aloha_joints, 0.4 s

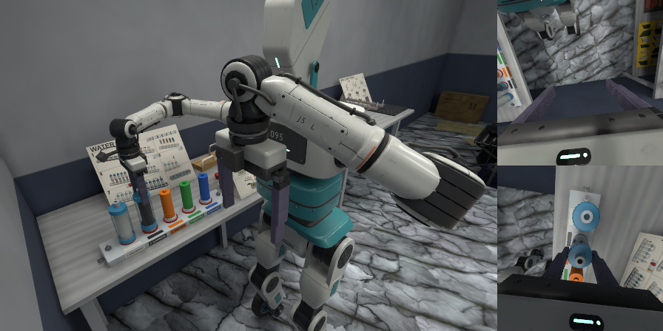R joints 95 67 -93 101 -87 91 34, 451 -366 978, 0 0 -100, -1 -100 0, 55. L joints 110 37 -74 99 112 -115 69, 406 170 1185, 0 0 -100, 0 100 0, 128. Torso joints 392. Base. Camera 669 468 1516, -58 -66 -48, -74 67 -2
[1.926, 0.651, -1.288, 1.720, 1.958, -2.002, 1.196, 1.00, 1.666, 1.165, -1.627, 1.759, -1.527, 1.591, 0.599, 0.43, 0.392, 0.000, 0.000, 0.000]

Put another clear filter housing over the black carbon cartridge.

[1.926, 0.650, -1.288, 1.718, 1.957, -2.002, 1.195, 1.00, 1.654, 1.166, -1.630, 1.759, -1.534, 1.578, 0.598, 0.36, 0.392, 0.000, 0.000, 0.000]
